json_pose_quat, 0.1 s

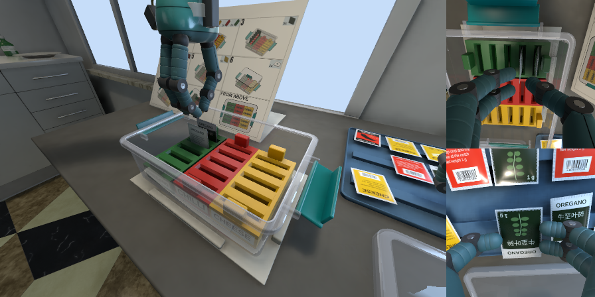R 393 -267 31, -1 1 -100, -36 -93 -1, 39, tips 0 -29 129, 12 28 130, -12 28 130. L 432 132 114, -5 -1 -100, 93 -37 -4, 11, tips 0 14 146, 12 -14 147, -12 -13 147. Base. Head 15 35. Camera 193 23 209, 79 21 -58, 26 -97 0
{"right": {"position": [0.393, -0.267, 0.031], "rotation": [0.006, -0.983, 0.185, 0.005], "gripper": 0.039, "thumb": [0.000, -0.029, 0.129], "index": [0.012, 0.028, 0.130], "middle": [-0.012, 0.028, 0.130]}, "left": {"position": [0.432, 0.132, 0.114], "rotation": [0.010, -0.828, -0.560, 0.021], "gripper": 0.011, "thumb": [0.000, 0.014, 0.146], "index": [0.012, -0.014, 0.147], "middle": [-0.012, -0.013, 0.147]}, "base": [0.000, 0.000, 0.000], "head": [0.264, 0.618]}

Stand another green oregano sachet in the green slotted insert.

{"right": {"position": [0.399, -0.245, 0.047], "rotation": [0.035, -0.969, 0.244, 0.030], "gripper": 0.025, "thumb": [0.000, -0.026, 0.129], "index": [0.012, 0.025, 0.129], "middle": [-0.012, 0.026, 0.129]}, "left": {"position": [0.436, 0.115, 0.132], "rotation": [-0.043, -0.868, -0.494, 0.023], "gripper": 0.012, "thumb": [0.000, 0.015, 0.146], "middle": [-0.012, -0.014, 0.147]}, "head": [0.265, 0.615]}
